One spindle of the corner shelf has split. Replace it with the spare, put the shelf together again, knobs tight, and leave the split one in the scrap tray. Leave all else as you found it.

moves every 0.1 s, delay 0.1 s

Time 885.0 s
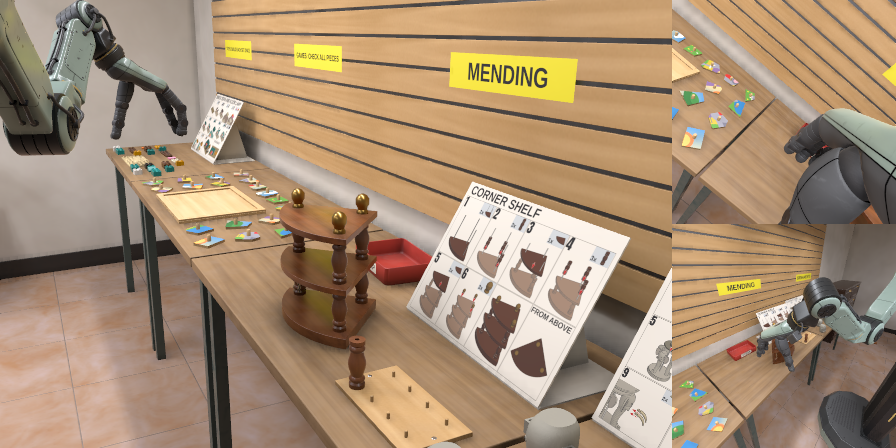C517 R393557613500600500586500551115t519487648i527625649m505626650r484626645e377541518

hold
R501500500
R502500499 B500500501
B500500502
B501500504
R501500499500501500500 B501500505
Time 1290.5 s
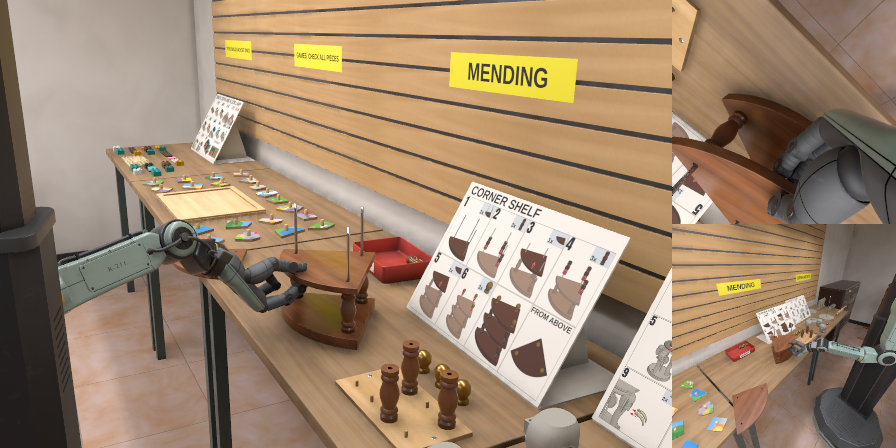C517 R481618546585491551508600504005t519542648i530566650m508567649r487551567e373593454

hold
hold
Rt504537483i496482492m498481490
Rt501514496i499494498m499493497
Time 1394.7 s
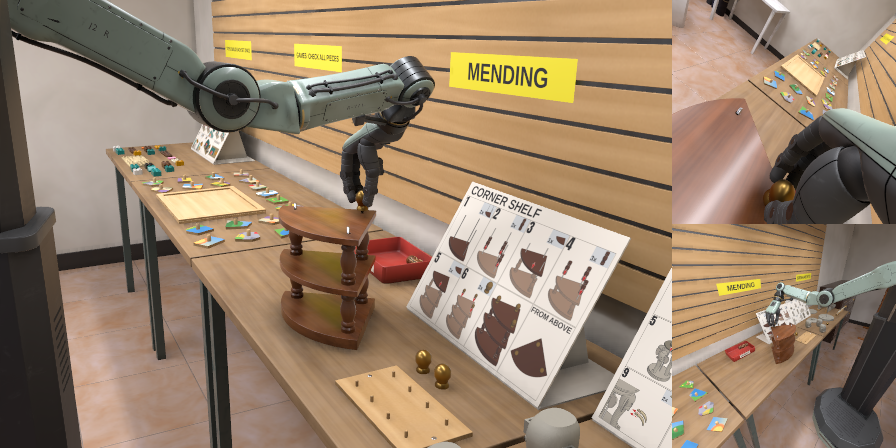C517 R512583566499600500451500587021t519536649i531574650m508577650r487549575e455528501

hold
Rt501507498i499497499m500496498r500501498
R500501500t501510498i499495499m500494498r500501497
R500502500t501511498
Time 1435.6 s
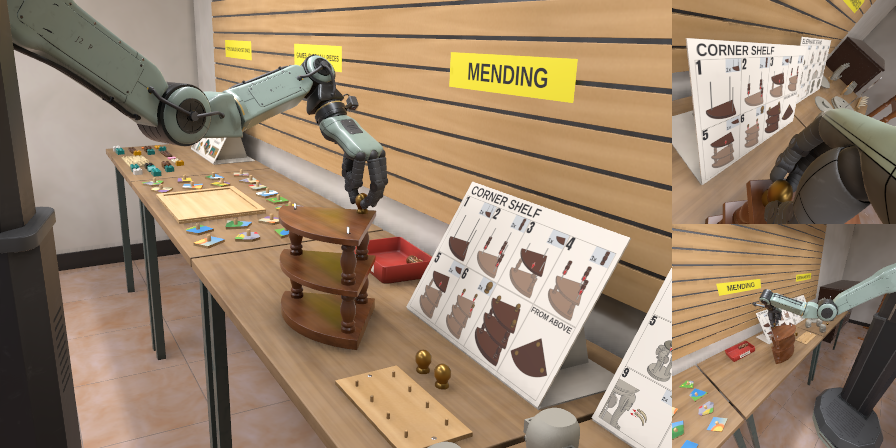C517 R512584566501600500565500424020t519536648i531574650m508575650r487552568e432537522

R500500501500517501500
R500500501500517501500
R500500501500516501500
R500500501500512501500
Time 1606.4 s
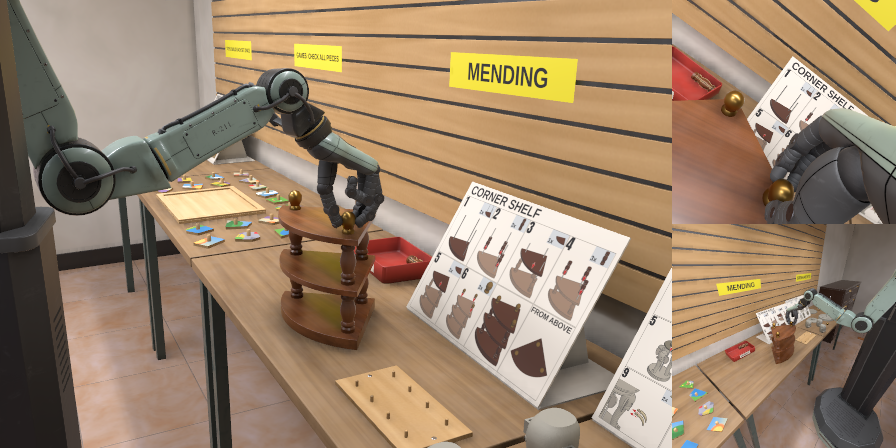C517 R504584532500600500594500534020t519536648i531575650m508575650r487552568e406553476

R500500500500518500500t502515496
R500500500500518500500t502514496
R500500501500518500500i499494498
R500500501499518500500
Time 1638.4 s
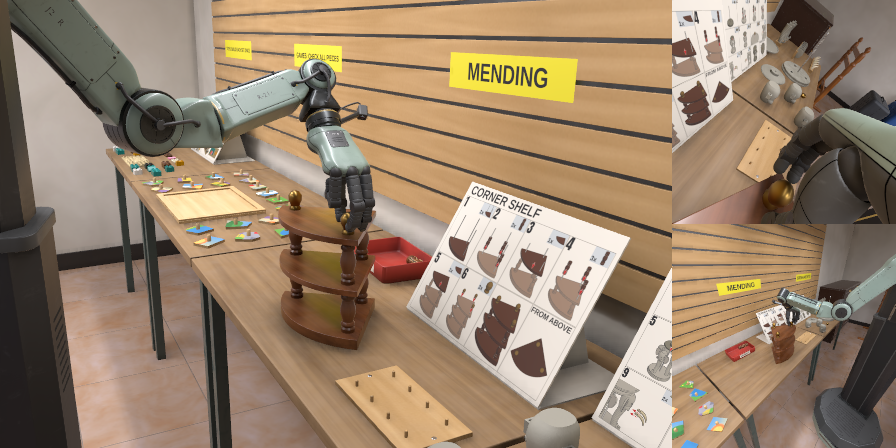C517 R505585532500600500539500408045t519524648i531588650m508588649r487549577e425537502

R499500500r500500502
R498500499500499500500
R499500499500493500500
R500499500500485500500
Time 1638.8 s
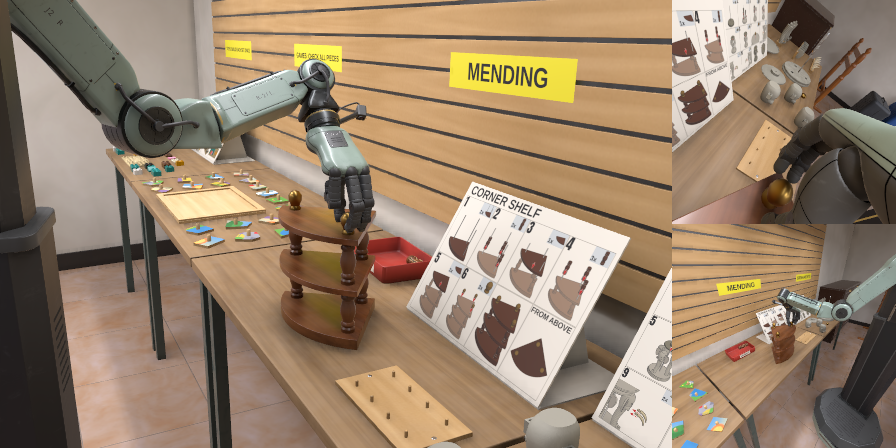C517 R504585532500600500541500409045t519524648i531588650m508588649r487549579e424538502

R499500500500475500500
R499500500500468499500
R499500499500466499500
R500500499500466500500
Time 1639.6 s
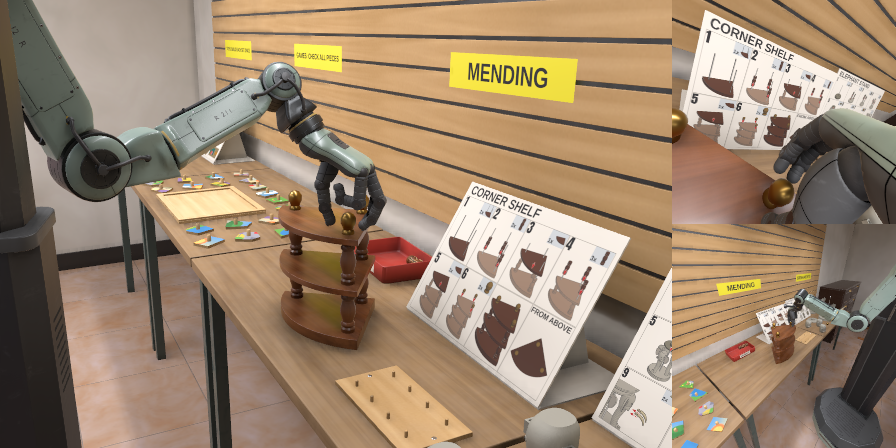C517 R504585532500600500598500481045t519524648i531588650m508588649r487549579e409551485

R499500499501473500500
R500500500501480500500
R501500500501490500500
R500500500500497500500
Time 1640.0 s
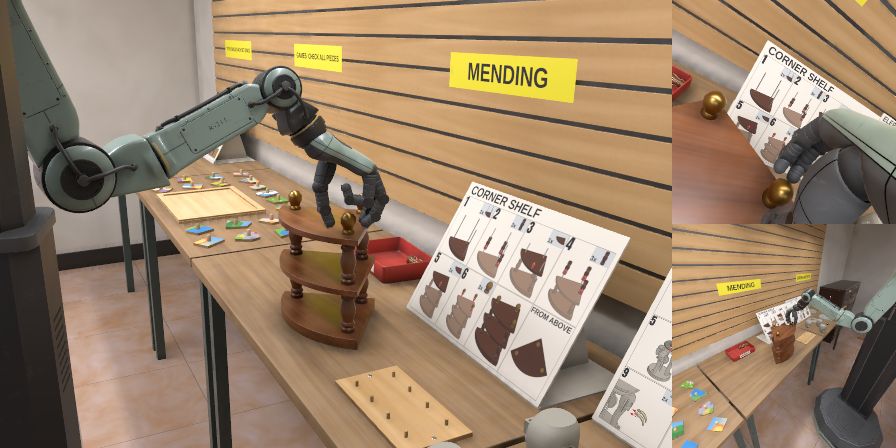C517 R504585532500600500598500518045t519524648i531588650m508588649r487549579e406553478

hold
hold
Rt501501500i500499500m500499500
Rt501504500i500495500m500496500
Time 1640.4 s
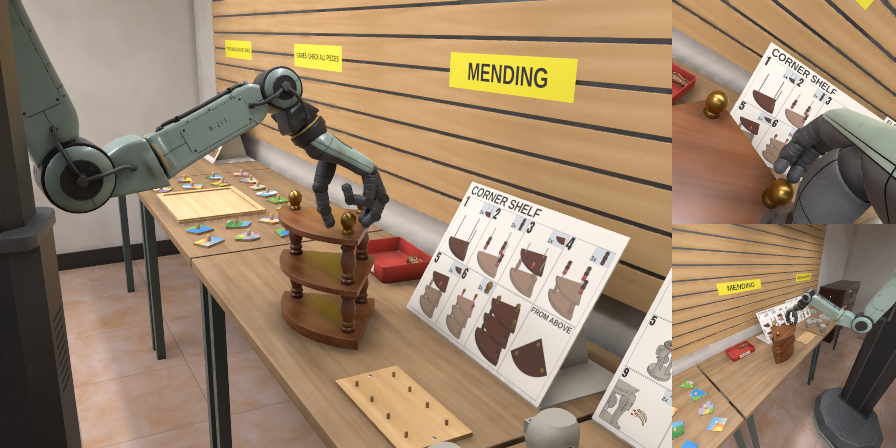C517 R504585532500600500598500519045t519524648i531588650m508588649r487549579e406553478

Rt500508500i500492500m500492500
Rt500510500i500490500m500490500
Rt500510500i500489500m500489500
Rt500508500i500495500m500496500
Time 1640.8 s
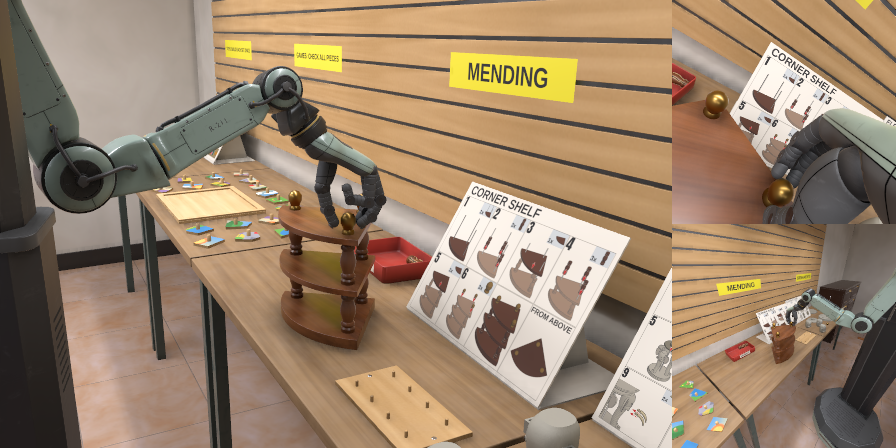C517 R504585532500600500598500519027t519533648i531579650m508579649r487549579e406553478

Rt500502500i500499500m500501500
Rt501507498i499495498m500496498
Rt503526490i498485495m499485494r500500497
Rt505542480i496476491m498477489
Rt506545477i496475490m498476488r500500496
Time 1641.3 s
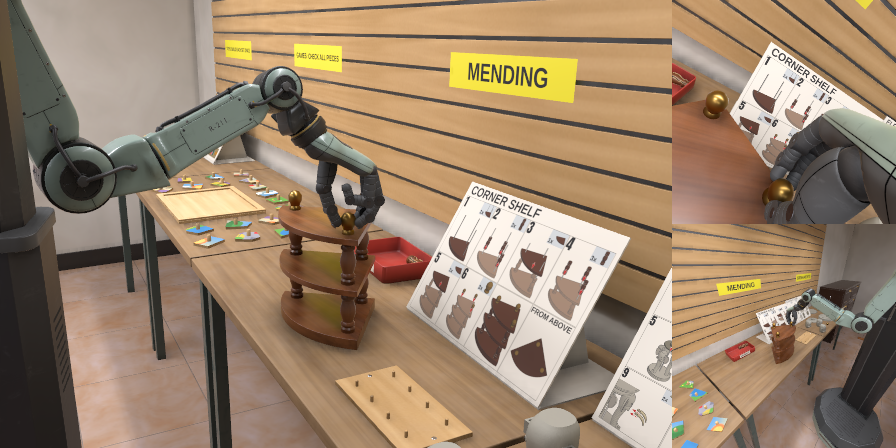C517 R504585532500600500598500519020t520537648i531575650m508576649r487549579e406553478

Rt506545478i496475490m499477489r500500497
Rt506543479i496476490m501479490r500500497
Rt505539482i495477491m502483492r500500497
Rt503534485i496480493m502485493r500501497
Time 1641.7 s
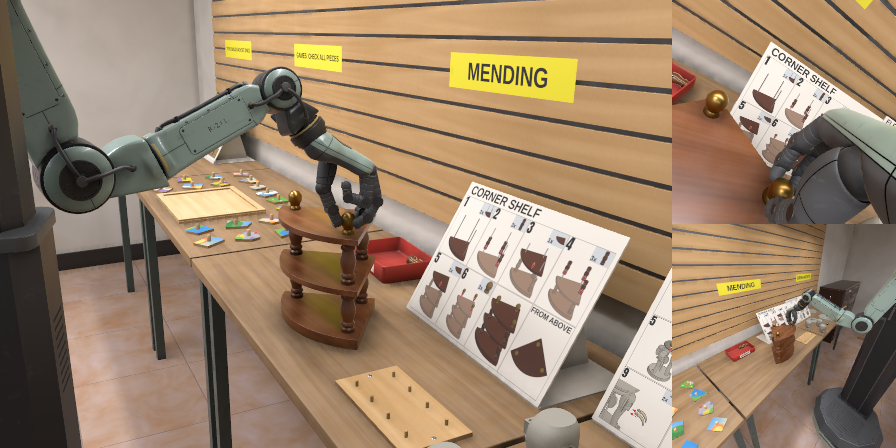C517 R504585532500600500598500519016t520539648i532574650m506572648r487549574e405553478

R501500501500501500500t502528489i497483494m501488495r500501497
R501500501500503500500t501524491i497485495m501490496r500501497
R500500501500505500500t500521493i496487496m500492497r500501497
R500500501500509500500t500518494i496489496m501493497r500501497
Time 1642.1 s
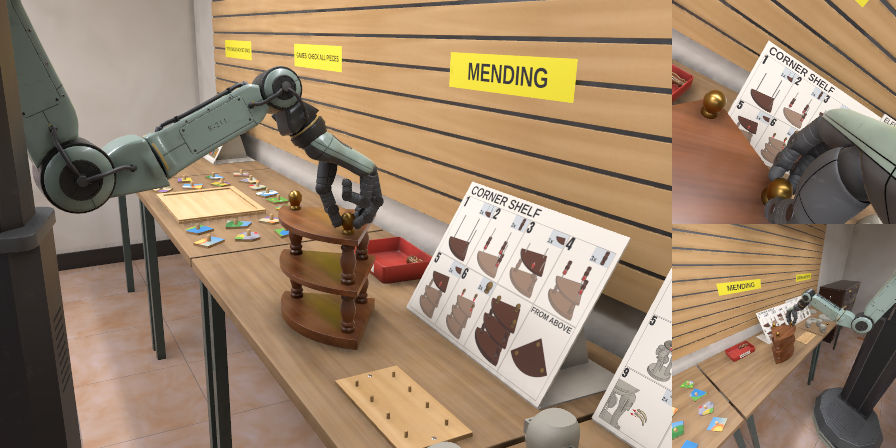C517 R504585531500600500599500516017t520538648i533574650m507573649r487550570e406553478

R500500501500512500500t500515496i497490497m501494498
R501500501500513500500r500501499
R501500501500512500500t503522493i497487496m500491497
R500500501500510500500t504525491i497487495m500490496
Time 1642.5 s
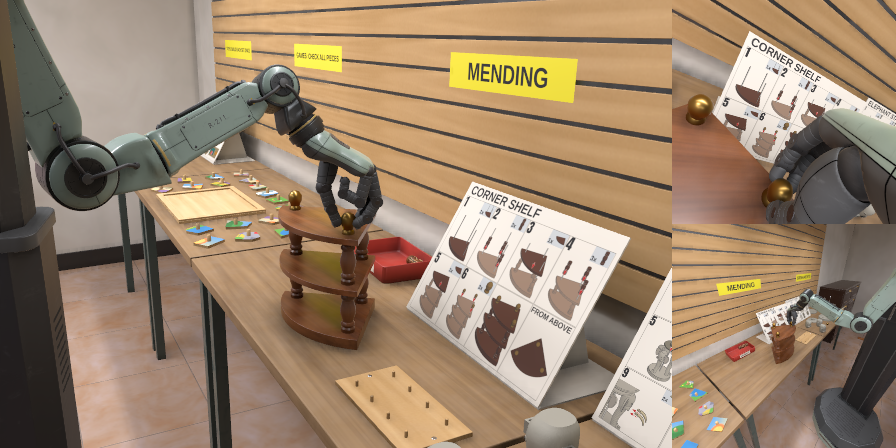C517 R504585532500600500600500500019t518536648i532574650m508573649r487551567e406552480

R500500501500507500500t505523492i497489496m500491496
R500500500500504500500t506518495i498491497m500493497
Rt507522493i497489496m500491496
Rt508527491i497487495m499488495
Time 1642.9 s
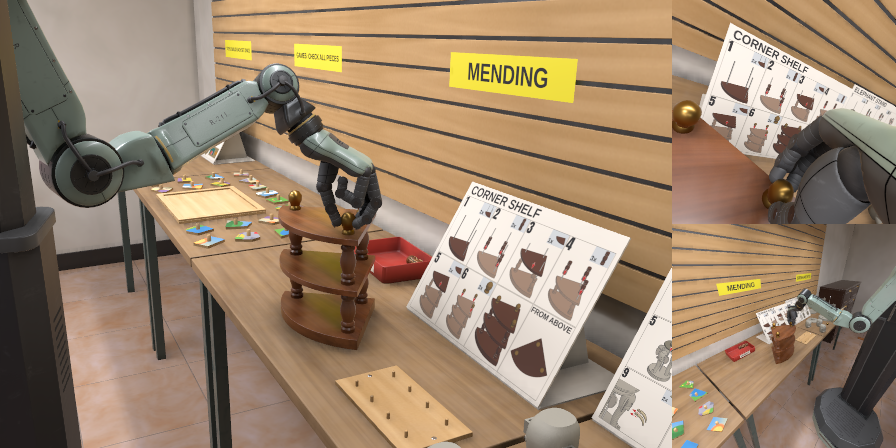C517 R504585532501600500599499489018t516536648i531573650m508574649r487552567e407552482

Rt508528490i497486495
hold
R500500500500503500500t509529490m500488495
R500500500500506500500
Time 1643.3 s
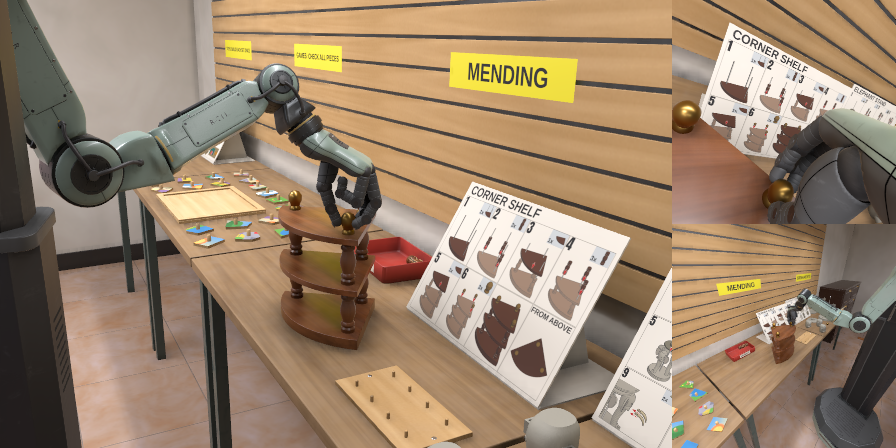C517 R504585532501600500599499489018t516537648i531573650m507574649r487552567e407552482

R500500500500509501500
R500500501500512501500t509527490
R500501501500513500500
R500501501500513500500t509526491m499489495
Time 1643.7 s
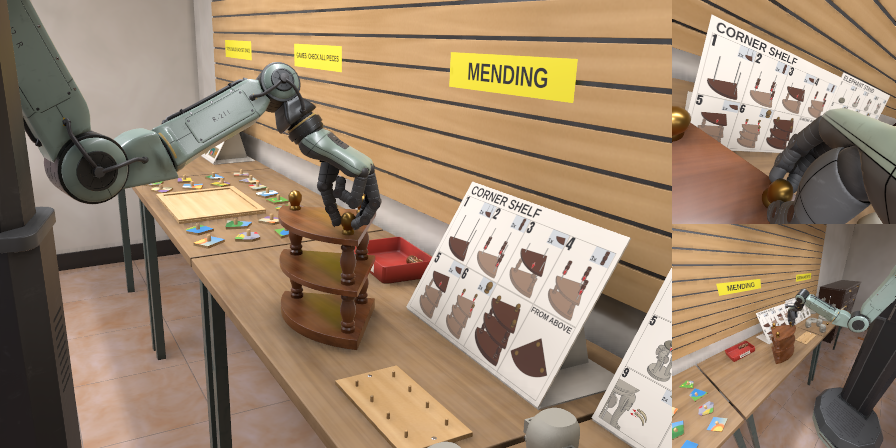C517 R504585532500600500597500476018t517537648i531573650m508574649r487552567e408551484

R500501501500511500500
R500501501499507500500
R500501500499504500500
hold
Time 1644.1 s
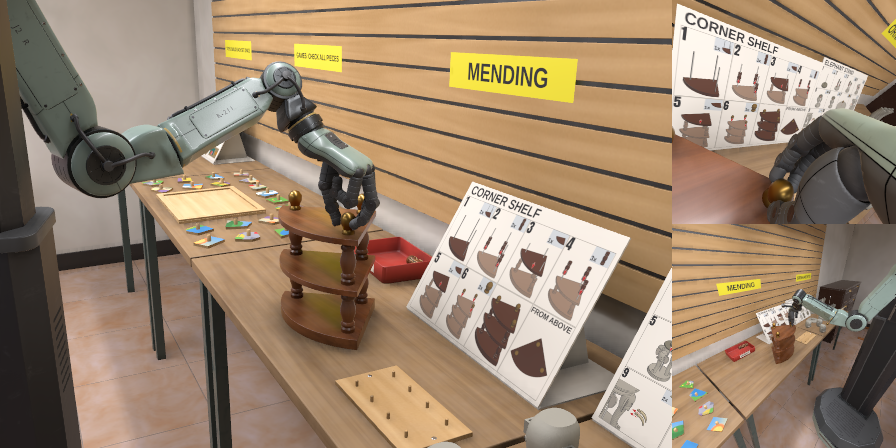C517 R504585532501600500592499461018t517537648i531573650m507574649r487552567e410550487

hold
R500501500500504501500t510526491m500489496
R500501500500508500500
R500501500500513500500
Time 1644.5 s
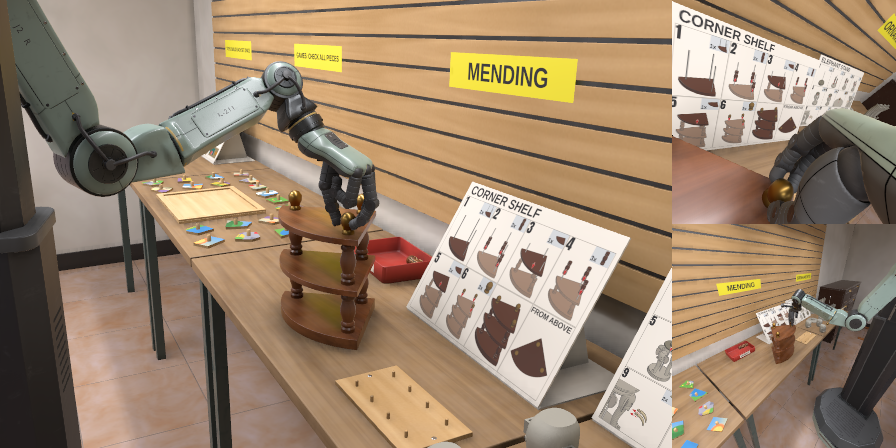C517 R504585532500600500591500458018t517537648i531573650m507574649r487552567e411549488

R501501501500516500500
R501501501500514500500
R500501501500510500500
Rt511526491
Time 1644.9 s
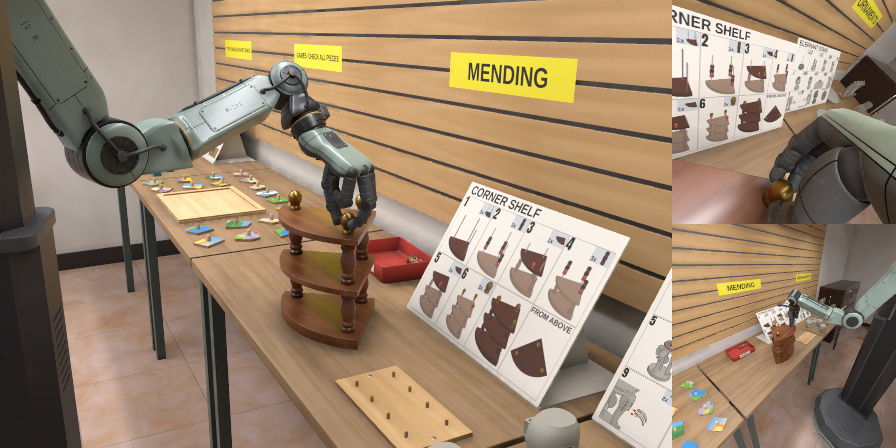C517 R504585532501600500580499441018t517537648i531573650m507574649r487552567e414547491

R501501500500502501500
hold
hold
Rt506513497i498493498m500494498
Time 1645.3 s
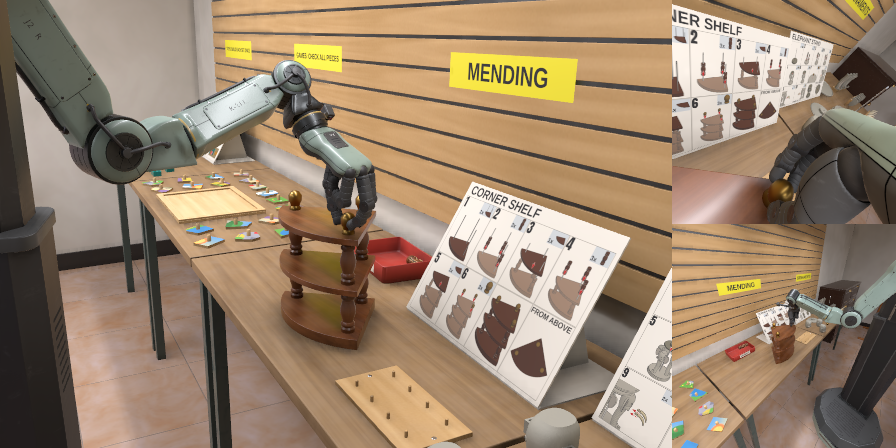C517 R505585532500600500578500437018t517537648i531573650m507574649r487552567e415546493

Rt499500500i500499500m500499500
Rt500499500i500501500m500501500
R500501500
Rt501500500i500501500m500501500
Rt501500500i500501500m500501500
Rt501496500i500505500m500505500r500500501
Rt502491500i499511500m500510500r500498506
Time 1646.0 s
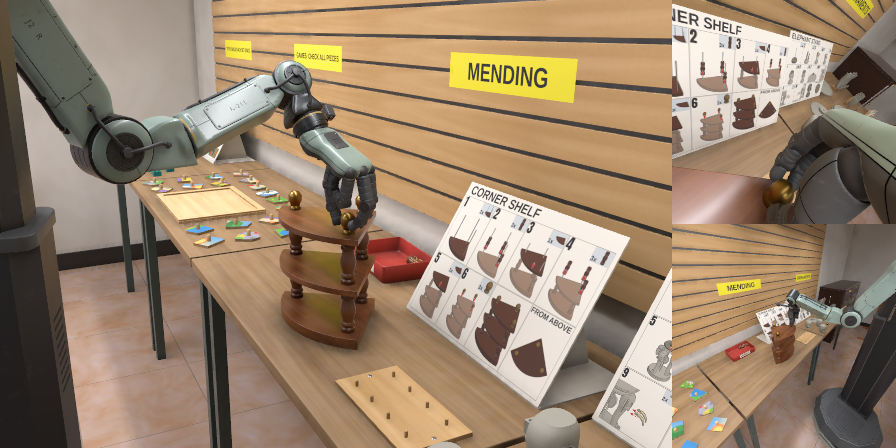C517 R505585532500600500577500437023t517534648i532575650m507576650r487552567e415546493

Rt502489500i499513500m501512500r500497508
Rt502493500i499508500m501508500r500497508
Ri500503500r500499506
Rr500500504
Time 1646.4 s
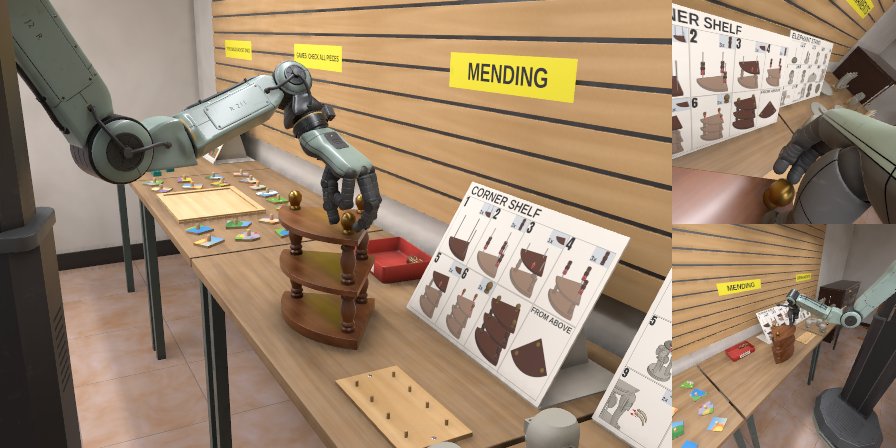C517 R505585532500600500577500437045t519524648i531588650m508588650r487548575e415546493

hold
hold
Rr500500501
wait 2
R500493500t500496500i500504500m500504500
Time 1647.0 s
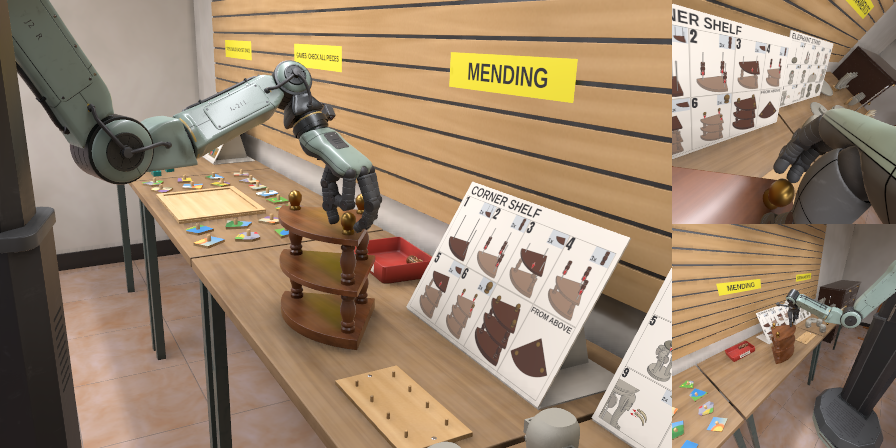C517 R505585532500600500577500437046t519523648i531588650m508589650r487548580e415546493

R499484500t500493500i500508500m500507500
R497476498t500490500i500511500m500510500
R494473495t500489500i500511500m500511500
R486481487t500489500i500511500m500511500
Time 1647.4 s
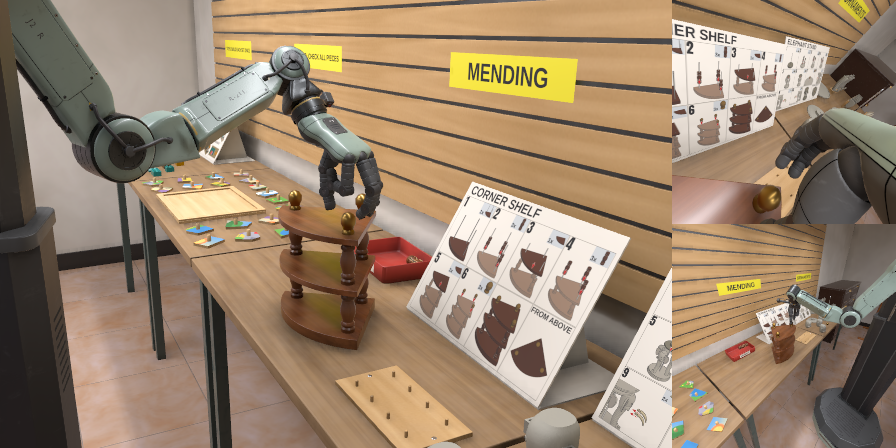C517 R504577531500600500577500437063t519515648i531597650m508597650r487548580e415546493

R478492480t500488500i500511500m500511500
R474498477t500488500i500511500m500511500
R473499478t500489500i500511500m500511500
R473500478t500489500i500510500m500511500
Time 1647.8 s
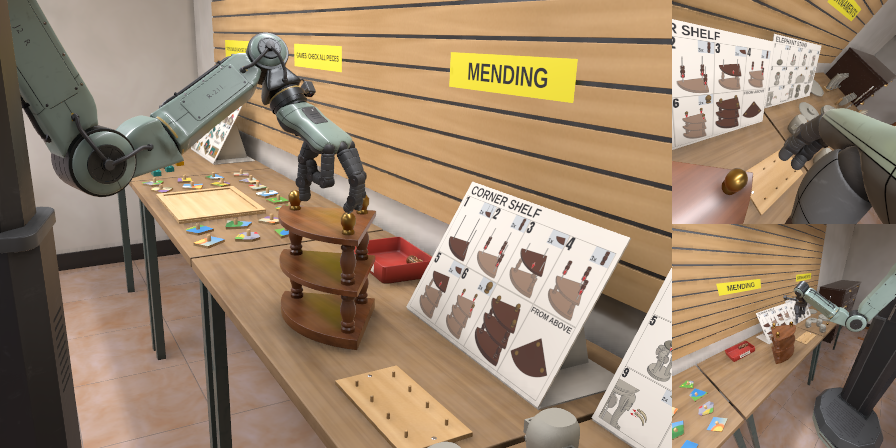C517 R494573523501600500578500437092t519501648i531612650m508612650r487548580e409550488

R473500479t501490500i500509500m500511500
R473500478t501491499i500506500m500509500
R475499478i500504499
R480499482
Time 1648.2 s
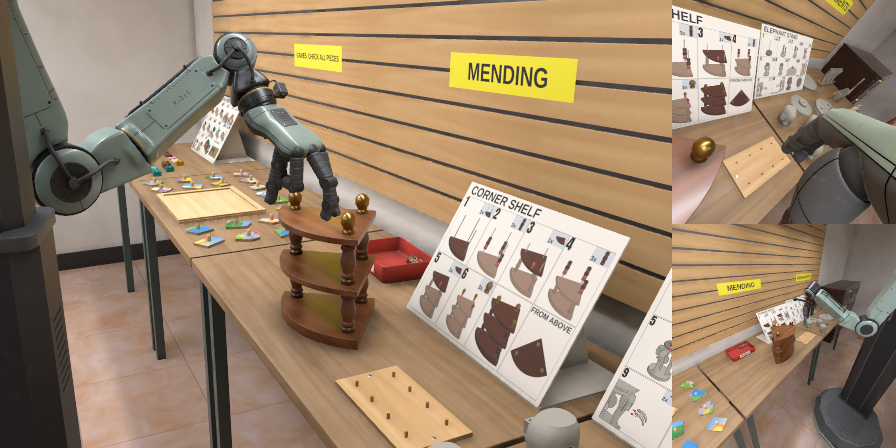C517 R482573513501600500578500437115t520488648i531623650m509625650r487548580e399554479

R486500488
R494501494i500504499
R499501499
hold
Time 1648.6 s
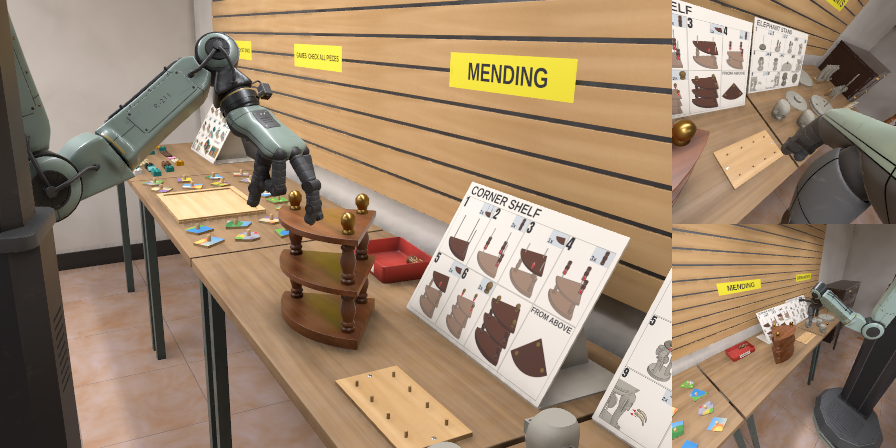C517 R477573508500600500578500437115t520487647i531623650m509626650r487548580e394556474

hold
hold
hold
hold
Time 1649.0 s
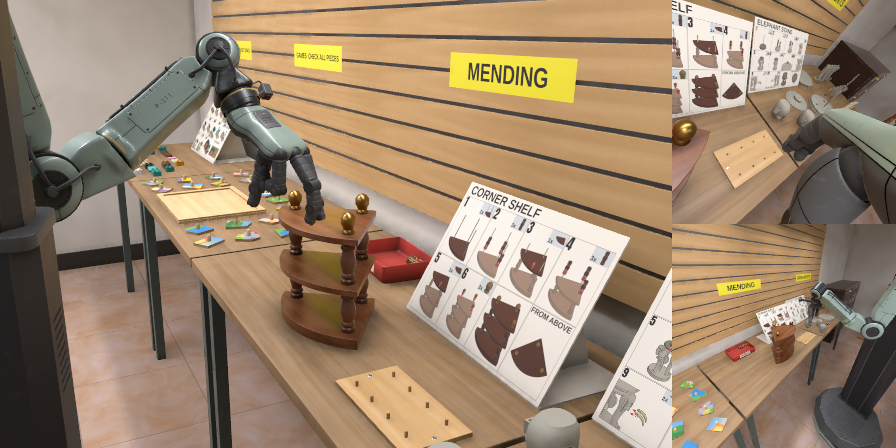C517 R477573508500600500577500437115t520487647i531625649m509626650r487548580e394556474

hold
hold
hold
hold
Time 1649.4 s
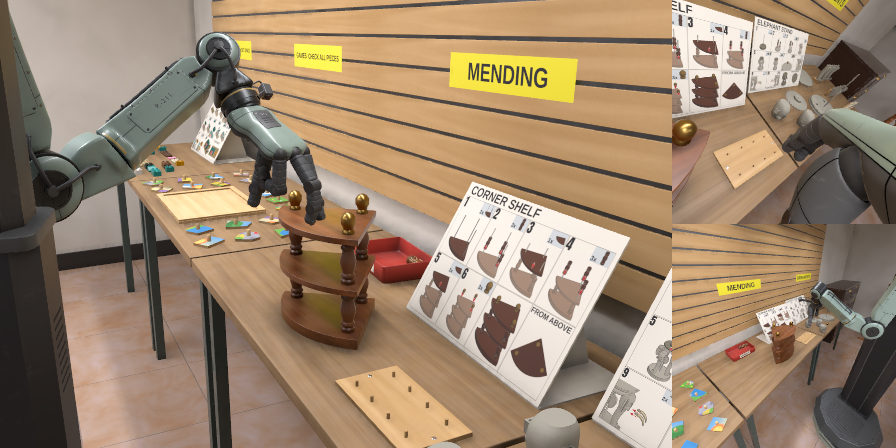C517 R478573508500600500577500437115t520487647i531625649m509626650r487548580e394556474

hold
hold
hold
hold
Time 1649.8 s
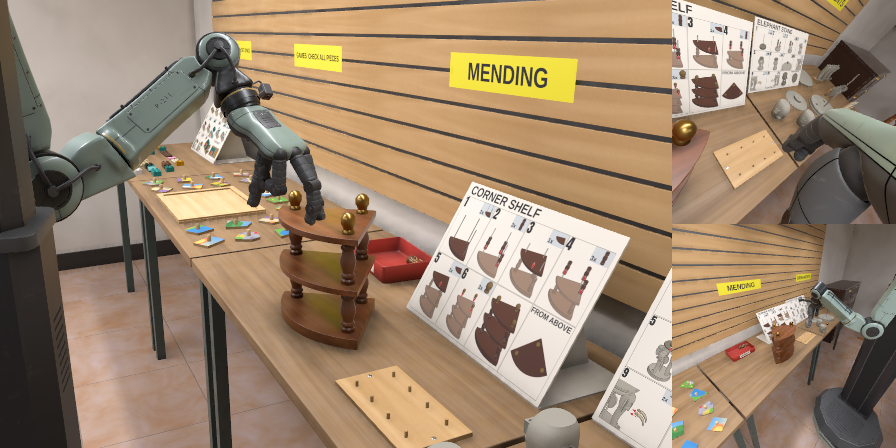C517 R478573508500600500577500437115t520487647i531625649m509626650r487548580e394556474

done
